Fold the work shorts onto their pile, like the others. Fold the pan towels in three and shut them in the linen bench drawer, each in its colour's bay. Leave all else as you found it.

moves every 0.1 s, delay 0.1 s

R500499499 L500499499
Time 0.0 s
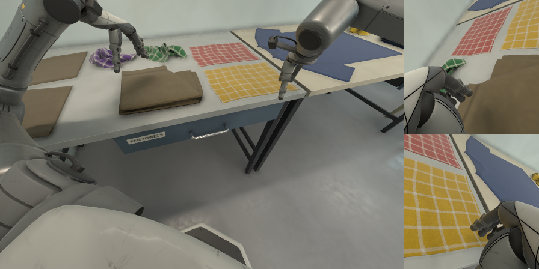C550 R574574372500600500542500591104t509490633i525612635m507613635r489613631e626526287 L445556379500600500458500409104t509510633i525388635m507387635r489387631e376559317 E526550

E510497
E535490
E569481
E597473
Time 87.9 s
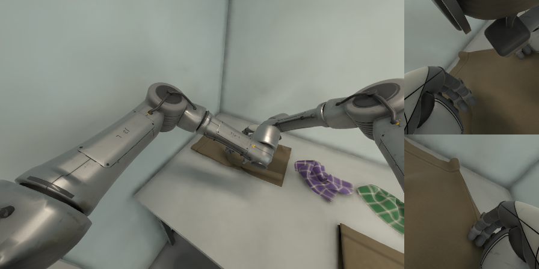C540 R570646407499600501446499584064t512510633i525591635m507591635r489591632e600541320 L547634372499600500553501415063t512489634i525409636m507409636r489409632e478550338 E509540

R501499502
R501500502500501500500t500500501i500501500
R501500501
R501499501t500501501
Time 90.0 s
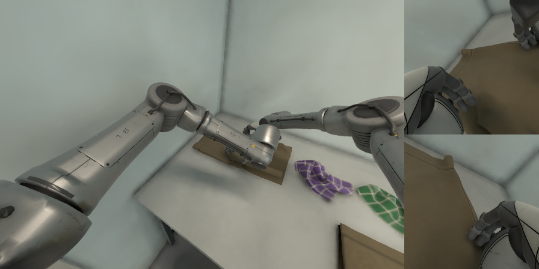C540 R574646413499600501447499585064t512511634i525591635m506591635r489591632e603549319 L547634372499600500553501415063t512489634i525409636m507409636r489409632e478550338 E509540

L499500499
Ri500501500m501500501 L500501500
L500503500
L501504500
Rt500499500 L501504501
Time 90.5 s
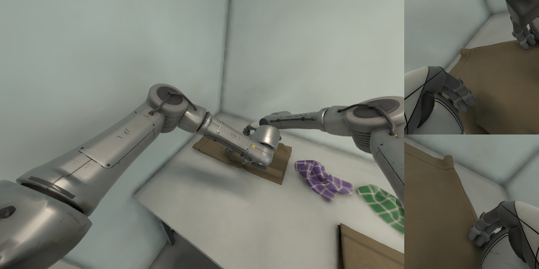C540 R574646413499600501447499585064t512511634i525591635m507591635r489591632e603549319 L547635372499600500553501415063t512489634i525409636m507409636r489409632e478551338 E509540

L500504501
Rt500499501m499500500 L500504500
L501505500
L501505500
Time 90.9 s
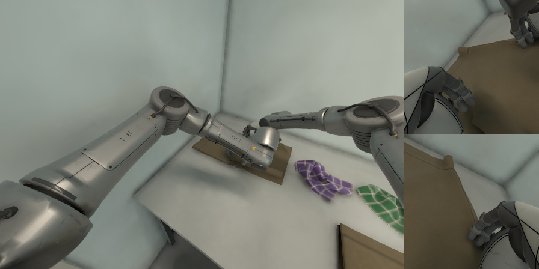C540 R574646413499600501447499585065t512511634i525591635m507591635r489591632e603549319 L548638373499600500553501415063t512489634i525409636m507409636r489409632e479553338 E509540

L500505500
L500504500
L500504500
L500505500
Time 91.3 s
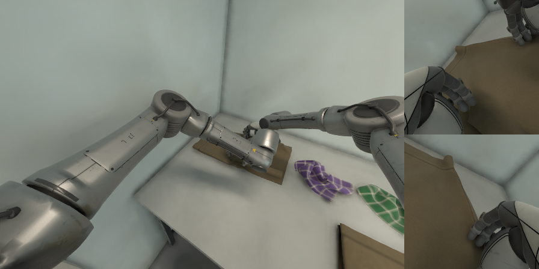C540 R574646413499600501447499585064t512511635i525591635m506591635r489591632e603549319 L549640373499600500553501415063t512489634i525409636m507409636r489409632e480555337 E509540

Rt500499499m500501500 L499505500
L499505500
L499505499
L499505499
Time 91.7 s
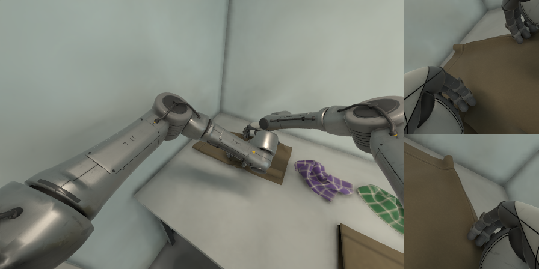C540 R574646413499600501447499585065t512511634i525591635m506591635r489591632e603549319 L549643374499600500553501415063t512489634i525409636m507409636r489409632e481557337 E509540

L499505499
L499505499
L498505499
L499505499
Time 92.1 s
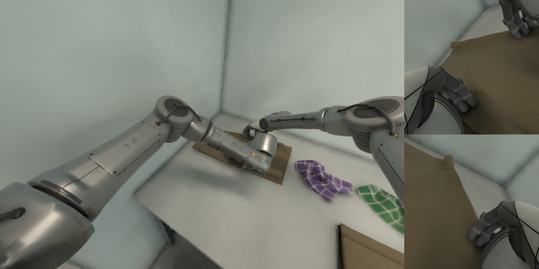C540 R574646413499600501447499585065t512510634i525591635m506591635r489591632e603549319 L549645374499600500553501415063t512489634i525409636m507409636r489409632e481558337 E509540

L499504499
L499503499
L499503499
Rt500500501
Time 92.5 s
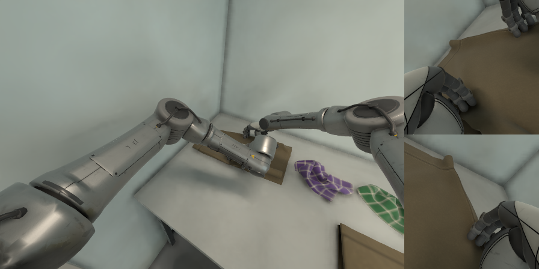C540 R574646413499600501447499585065t512510634i525591635m506591635r489591632e603549319 L549647374499600501553501415063t512489634i525409636m507409635r489409632e481560337 E509540

Rm500499500 L499498499
hold
hold
hold
R499499498
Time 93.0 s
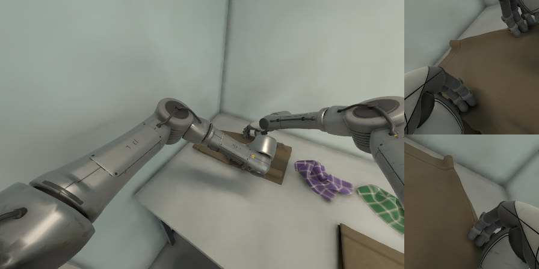C540 R574646413499600501447499585064t512511634i525591635m506591635r489591632e603549319 L549647374499600501553501415064t512489634i525409636m507409635r489409632e482560337 E509540

Rm500501500 Lm500499499
Rt500500499 L499500500i500500499
R499501498 L499501500
Rt500499499 L499502499
R498501498 L499502499m500500501
R498502499i500499500
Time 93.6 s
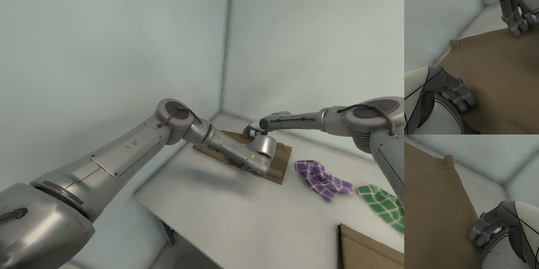C540 R574646413499600501447499585065t512511634i525591635m507592635r489592632e603549319 L549647374499600501553501415064t512489634i525409635m507409634r489409632e482560337 E509540

R499502499 L499502499
R499502498 Li501500501
R499503498t500500501m500500501
L499503499
hold
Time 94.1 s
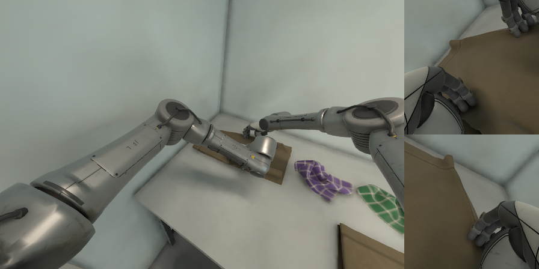C540 R574647414499600502447498585064t512511634i525591635m507591636r489592632e603550320 L549647374498600502553502415064t512489634i525409635m507409635r489409632e482561337 E509540

Li500499500m499499501
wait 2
Rt500503500i500496500m500496500r500497500 Lt501496500i500503500m500503500r500503500
Rt501504500i500495500m500495500r500495500 Lt501495500i500505500m500505500r500505500
Ri500495500m500495500 Lt501495500
R499502498t501504500i500495500m500495500r500495500 Lt501496500i500505500m500505500r500505500
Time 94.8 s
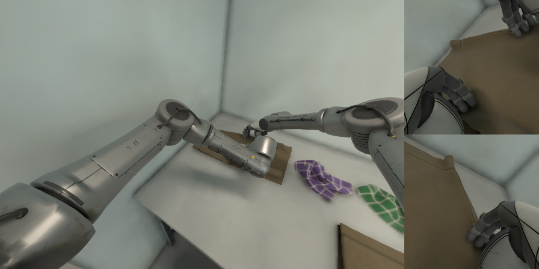C540 R574647414500600501447499585060t512511634i525587635m507588635r489587632e603550320 L549647374498600502553502415057t513485634i525412635m506412635r489413632e482561337 E509540

Ri500495500m500495500r500495500 Lt501496500i500505500m500505500r500505500
Rt501505500i500495500m500495500r500495500 L500502498t501496500i500505500r500505500
R499503498i500495500m500495500r500495500 Li500505500m500504500r500506499
Rt501505500i500495500m500495500r500494500 L500503498t501496500i500505500m500504500r500506499
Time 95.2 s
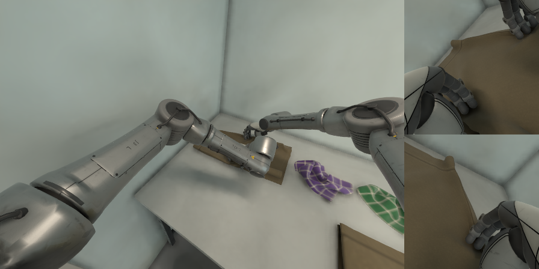C540 R574647413500600501447499585055t512512634i525583636m507584635r489582632e603550319 L549647374498600502553502415051t513482634i525415635m506415635r489418632e482561337 E509540

Rt501505500i500495500m500495500r500494500 Li500505500m500504500r500506500
Rt501506500i500495500m500495500r500494500 Lt501497500i500505500m500504500r500505500
Ri500494500m500495500r500494500 Lt501497500i500505500m500504500r500505500
Rt501506500i500494500m500495500r500494500 Lt501497500i500505500m500504500r500505500
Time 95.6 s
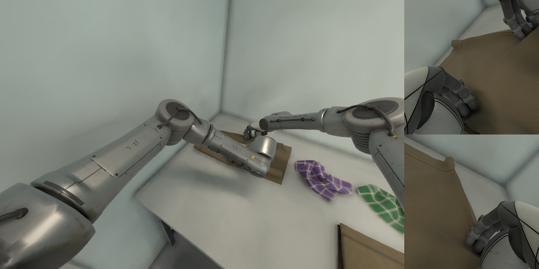C540 R574647414500600501447499585049t513514634i525578636m507579635r489575632e603550319 L549647374498600502553502415045t514479634i525418635m507418635r489425631e482561337 E509540

Rt501506500i500494500m500495500r500494500 Lt501496501i500505500m500504501r500505500
Rt501507500i500493500m500495500r500494500 Li500505500m500504501r500505500
Rt501507500i500493500m500495500r500494500 Lt501496500i500505500m500504500r500505500
Rt501507500i500493500m500495500r500494499 Lt501494500i500506500m500505500r500505500
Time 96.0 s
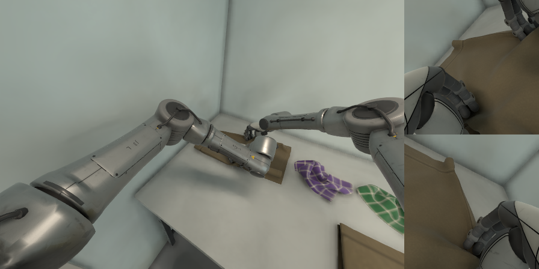C540 R574647414500600501447499585040t513517634i525572636m507573635r489567632e603550319 L549647374499600502553502415038t514476635i525422636m507422635r489431631e482561337 E509540

Rt501508500i500492499m500495500r500494499 L499503498t501494500i500506500m500505500r500505500
Rt501508500i500492499m500495500r500494500 Lt501494500i500506500m500505500r500506500
R498503499t501509499i500493499m500495500r500495500 Lt501494500i499507500m500505500r500506500
Rt501504499i499494499m500495500r500495500 Lt501494500i499507500m500505500r500506500
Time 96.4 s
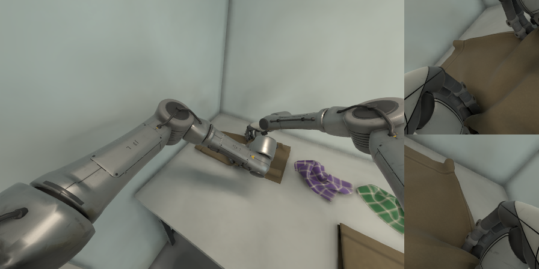C540 R574646414500600501447499585027t514521635i525563636m507565635r489560632e603550320 L549647374499600502553502415026t515470635i525427636m507427635r489438632e482561337 E509540

Ri499494500m500495501r500494500 Lt501494499i499508499m500505500r500506500
R499502498m500496500r500495500 Lt501494499i500508499m500505500r500506500
Ri500494500m500495500r500495500 Lt501494500i500503499m500505500r500506499
Ri500493499m500495500 Lm500505500r500505499
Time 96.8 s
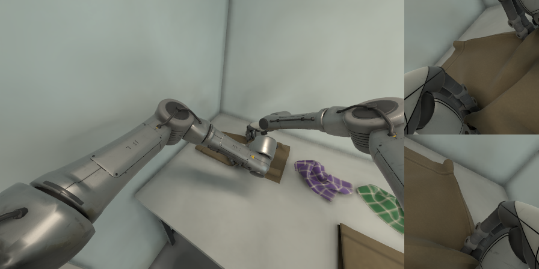C540 R574646414500600501447499585022t514521634i525559636m507560635r489554632e603550319 L549647374499600502553502415017t516465634i525432636m507432635r489444632e482561337 E509540

Ri500493499m500495500 Lt501494500m500505500
Ri500494498m499495500 Lt501492500m500501500
Rm499494500 Lt501496499m500501500r500497500
Rt501512499i499497499m500498499 Lt502484495i499508498m499506498r500493500
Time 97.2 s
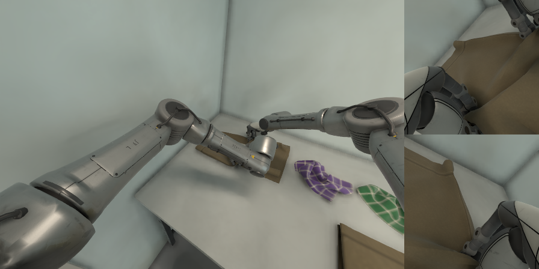C540 R574646414499600501447499585015t514521634i525550634m507555636r489551632e603550319 L549647374499600501553502415013t516462636i525432636m507433636r489447631e482561337 E509540

Rt503524495i498494497m500495497 Lt503473489i498516495m499510496
Rt504535490i496488494m499493495 Lt504468485i497519493m499512495
Rt504535489i495486493m499491496 Lt503472487
Rt503531490 Lt503473487
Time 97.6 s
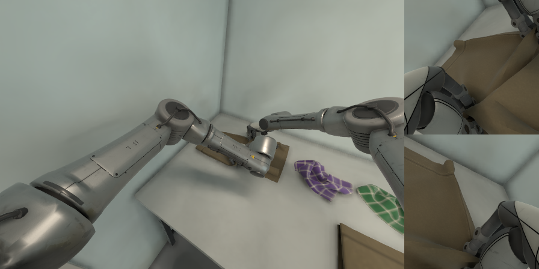C540 R574647413500600501447499585004t515530633i525549634m506552634r489552632e603550319 L549647374499600501553502415004t518455633i524434635m506435635r489443630e482561337 E509540

Rt503531489i495486493m500491497 Lt503473487
Rt504532488m499490496 Lt503474487
Rt504533488 Lt503474487
Rt504533488 Lt503474487
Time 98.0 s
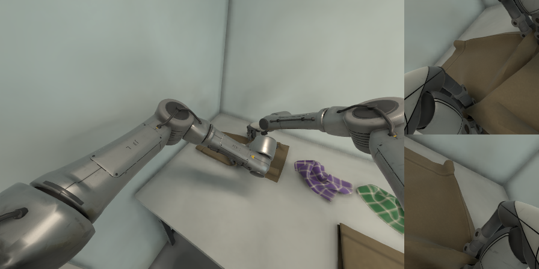C540 R574646413500600501447499585003t515531634i524548634m505551635r489552632e603550319 L549647374499600501553502415004t518454633i524434635m506435635r489443630e482561337 E509540

Rt504533488 Lt503474487
Rt504533488 Lt503474487
Rt504533488 Lt503474487
Rt504533488 L499503499t503474487
Rt504533488 Lt503474487
Rt504533488 Lt503474487m500511496
Rt504533488 Lt503474487
Rt504533488 Lt503474487
Rt504533488 Lt503474487
Rt504533488 L499502498t503474487
R499502499t504533488 Lt503474487
Rt504533488 L499503499t503474487
Rt504533488 Lt503474487
Rt504533488 Lt503474487
R498501499t504533488 Lt503474487
Rt504533488 Lt503474487
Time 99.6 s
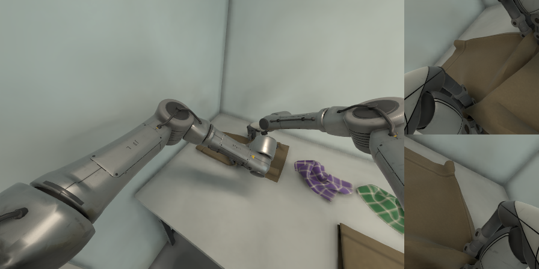C540 R574646413500600501447499585002t515531634i524549634m503550635r489551632e603550319 L549647374499600501553502415004t518454633i524434635m507435635r489442631e482561337 E509540

Rt504533487 Lt503474487
Rt504533487 Lt503474487
Rt504533487 Lt503474487
Rt504533487 L498502499t503474487
R499499499t504533487 L498500499t503474487
R499495499t504533487e499501500 L499496499t503474487e501497499
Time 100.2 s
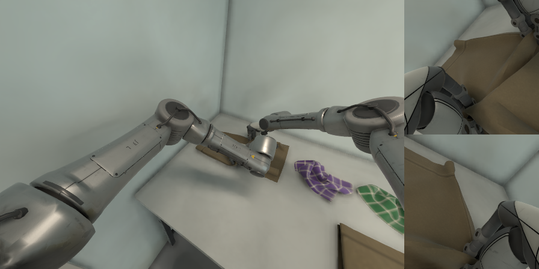C540 R574646413500600501447499585002t515531634i524549634m503550635r489551632e603549319 L549647374499600501553502415004t518454633i524434635m507435635r489442631e482561337 E509540

R499489499t504533487e498495501 L499489499t503474487e501490499
R498481499t504533487e498489501 L499483498t503474487e501485499
R498476498t504533487e499486500 L498478498t503474487e500482500
R499475498t504533487e500485500 L498476498t503474487e500481500
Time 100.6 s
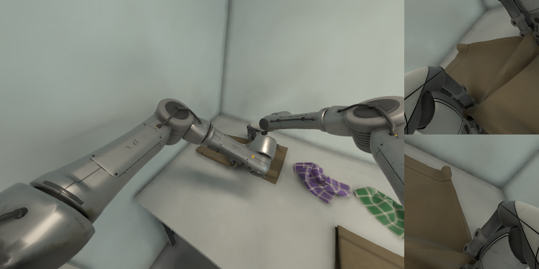C540 R573646413499600501447499585002t515532634i524549634m503551635r489551632e603550319 L549647373499600501553501415003t518454633i524434635m507435635r489441631e481561336 E509540

R498477498t504533487e499486500 L499477498t503474487e500482499
R498476499t504533487e499486501 L499478499t503474487e501482499
R498477499t504533487e499486501 L498479499t503474487e501482499
R499478498t504533487e498486501 L498478499t503474487e501481499
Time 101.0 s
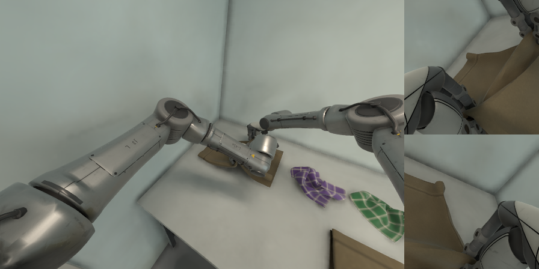C540 R573645413499600501447499585002t515532634i524549634m503551635r489551632e604548318 L549646373499600501553501415003t518454633i524434635m507435635r489441631e481560336 E509540

R498476498t504533487e498484501 L499476499t503474487e501479499
R498477498t504533487e499486501 L499478499t503474487e502481499
R499478498t504533487e499488501 L498479498t503474487e501483499
R499478498t504533487e499487501 L498478499t503474487e501482499
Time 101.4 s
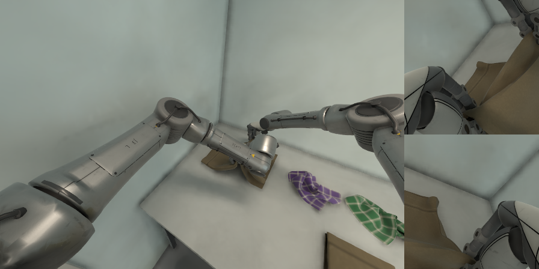C540 R573645413499600501447499585002t515532634i524549634m503551635r489551632e604549319 L549646373499600501553501415003t518454633i524434635m507435635r489441631e481561336 E509540

R498476498t504533487e498485501 L499477499t503474487e502480499
R498477498t504533487e498487501 L499479498t503474487e502481499
R498479498t504533487e498489501 L498480498t503474487e501483499
R498478498t504533487e498488501 L498479499t503474487e501482499
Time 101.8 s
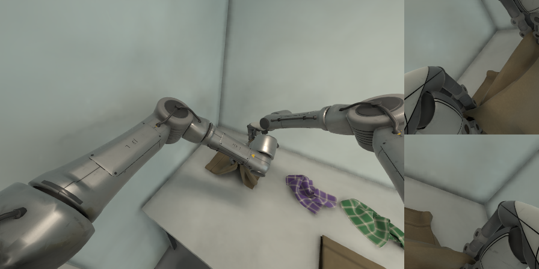C540 R573645413499600501447499585002t515532634i524549634m503551635r489551632e604549318 L549646373499600501553501415003t518454633i524434635m507435635r489441631e481561336 E509540

R498477498t504533487e498486501 L499477499t503474487e502481499
R499478498t504533487e498488501 L499479499t503474487e502483499
R499479498t504533487e498489501 L498480499t503474487e501484499
R498478498t504533487e498487501 L498478499t503474487e501482499
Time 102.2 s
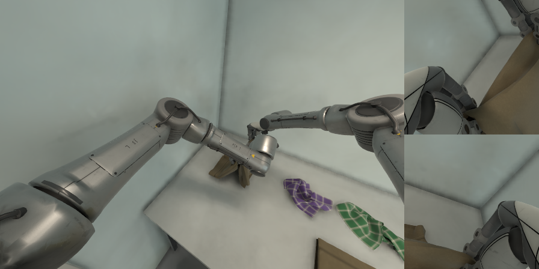C540 R574645413499600501447499585002t515532634i524549634m503551635r489551632e604549318 L549646373499600501553501415003t518454633i524434635m507435635r489441631e481561336 E509540

R498476498t504533487e498485501 L498476498t503474487e502479499
R498476498t504533487e498485501 L498477498t503474487e502480499
R498475498t504533487e498485501 L499476498t503474487e502480499
R498477498t504533487e498487501 L499478498t503474487e502481499
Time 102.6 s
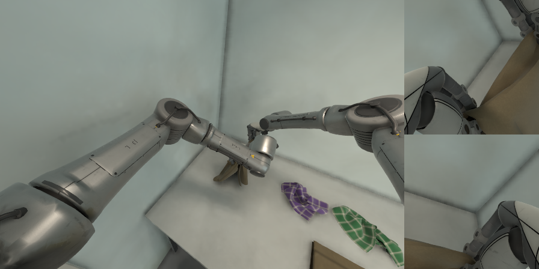C540 R573646413499600501447499585002t515532634i524549634m503551635r489551632e603549318 L549647373499600501553501415003t518454633i524434635m507435635r489441631e481561336 E509540

R499481498t504533487e498490501 L499482499t503474487e502483498
R498486498t504533487e498494501 L498487499t503474487e503488498
R498491498t504533487e497499501 L498491499t503474487
Rt504533487e499505500 Lt503474487
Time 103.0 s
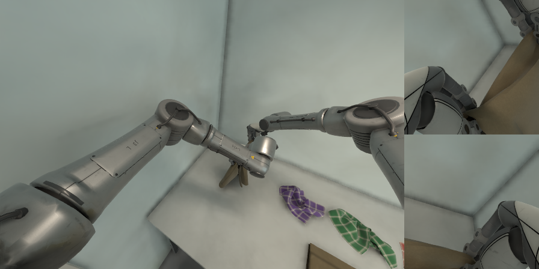C540 R573647413499600501447499585002t515532634i524549634m503551635r489551631e603550318 L549648373499600501553501415003t518454633i524434635m507435635r489441631e481562336 E509540

Rt504533487 Lt503474487
Rt504533487 Lt503474487
Rt504533487 Lt503474487
Rt504533487 Lt503474487
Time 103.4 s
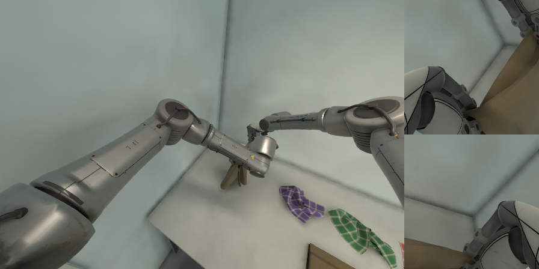C540 R573647413499600501447499585002t515532634i524549634m503551635r489551631e603549318 L549648373499600501553501415003t518454633i524434635m507435635r489441631e481561336 E509540

Rt504533487 Lt503474487
R498497498t504533487 Lt503474487
Rt504533487 Lt503474487
Rt504533487 Lt503474487
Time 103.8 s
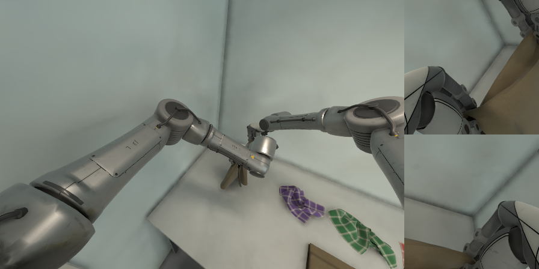C540 R573647413499600501447499585002t515532634i524549634m503551635r489551631e603549318 L549648373499600501553501415003t518454633i524434635m507435635r489441631e481561336 E509540

Rt504533487e504514498 Lt503474487
Rt504533487e511522494 Lt503474487
Rt504533487e513527492 Lt503474487
Rt504533487e512530491 Lt503474487
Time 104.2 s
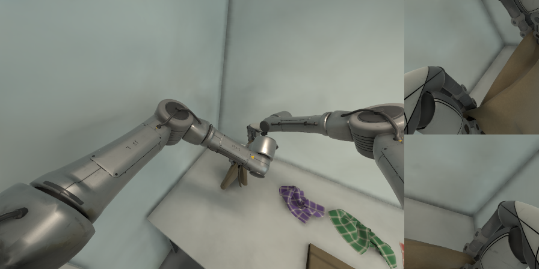C540 R573647413499600501447499585002t515532634i524549634m503551635r489551631e606552317 L549648373499600501553501415003t518454633i524434635m507435635r489441631e481561336 E509540

Rt504533487e510532491 Lt503474487
Rt504533487e507534491 Lt503474487
R497498498t504533487e503534492 Lt503474487
Rt504533487e500534491 Lt503474487
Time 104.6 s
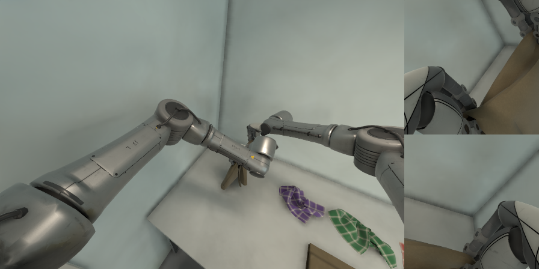C540 R573647413500600501447499585002t515532634i524549634m503551635r489551631e612564313 L549648373499600501553501415003t518454633i524434635m507435635r489441631e481561336 E509540

Rt504533487e496534493 Lt503474487
R499498498t504533487e494524496 Lt503474487
Rt504533487 Lt503474487
Rt504533487 Lt503474487
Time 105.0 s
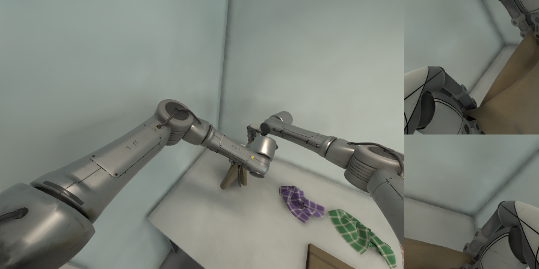C540 R573647413499600501447499585002t515532634i524549634m503551635r489551631e613576309 L549648373499600501553501415003t518454633i524434635m507435635r489441631e481561336 E509540

Rt504533487 Lt503474487
Rt504533487 Lt503474487
Rt504533487 Lt503474487
Rt504533487 Lt503474487
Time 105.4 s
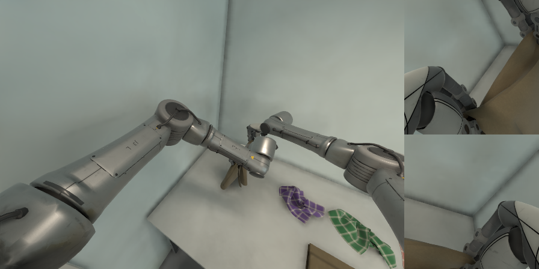C540 R573647413499600501447499585002t515532634i524549634m503551635r489551631e613577309 L549648373499600501553501415003t518454633i524434635m507435635r489441631e481561336 E509540

Rt504533487 Lt503474487
Rt504533487 Lt503474487
R499497498t504533487 Lt503474487
R500495497500501500500t504533487 L499496498t503474487
R502492495500502500500t504533487 L499493497500501500500t503474487
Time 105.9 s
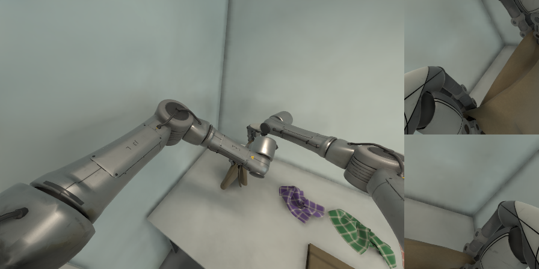C540 R573647413499600501447499585002t515532634i524549634m503551635r489551631e613577309 L549648373499600501553501415003t518454633i524434635m507435635r489441631e481561336 E509540

R503490493500502500500t504533487 L500489497501502500500t503474487
R504488492501503501500t504533487 L501486496501503501500t503474487
R506486492501504501500t504533487 L501485496501504501500t503474487
R506485492500504501500t504532487 L501486495500504501500t503474487
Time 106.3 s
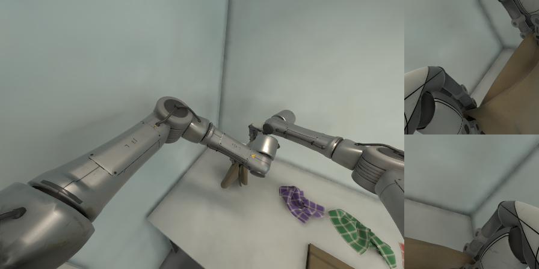C540 R575644411499600502450498586002t515532634i524549634m503551635r489551631e617575306 L549644373498600502551502414003t518454633i524434635m507435635r489441631e481559336 E509540

R507486491500504501500t504532487 L501486495500504501500t503474487
R507487490501504501500t504533487 L501487495501505501500t503474487
R508489488501506501500t504532488 L501489495501506501500t503474487
R508489487501507502500t504532488 L501491494502506502500t503474487
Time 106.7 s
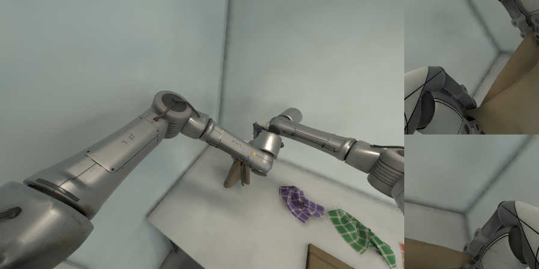C540 R579639408497600503455496589002t515532634i524549634m503551635r489551631e623573302 L550639371497600503545504411003t518454633i524434635m507435635r489441631e480555337 E509540

R509491487502507502500t504533488 L501491495502507502500t503474487
R510492487502507502500t504533487 L501492495502507502500t503474487
R510492486502507502500t504533487 L500492495502507502500t503474487e502493500
R510493485502507502500t504532487 L501493494502508502500t503474487e503493500
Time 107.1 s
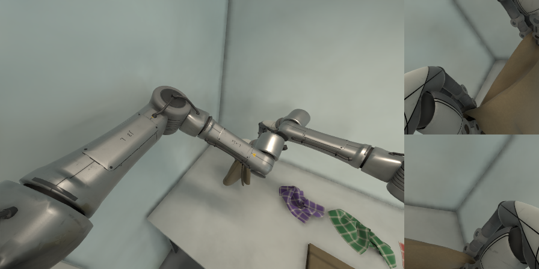C540 R583635403495600506465493593002t516532634i524549634m503551635r489551631e630574296 L551636370494600506535508407003t518454633i524434635m507435635r489441631e480552337 E509540

R510492484502508502500t504532487 L501493494502508501500t503474487e501495501
R510493484502508502500t504532487 L500494494502507501500t503474487e500494500
R509494484503507502500t504532487 L500494494502507502500t503474487e501495500
R509495485503507502500t504532487 L500494494502508502500t503474487
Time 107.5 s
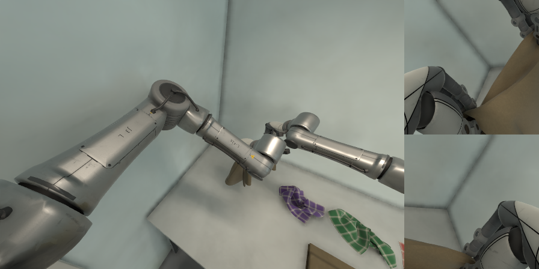C540 R588632397493599510477489597002t516532634i524549634m503551635r489551631e637575288 L552633368493599510524511404003t518454633i524434635m507435635r489441631e479548337 E509540

R508495485502508502500t504532488 L500494494503508502500t503474487
R506495484502508502500t504532488 L500495494503507502500t503474488
R504495483502507501500t504532488 L499495495503507501500t503474488
R502495483503507501500t504532488 L499495495502507501500t503474488
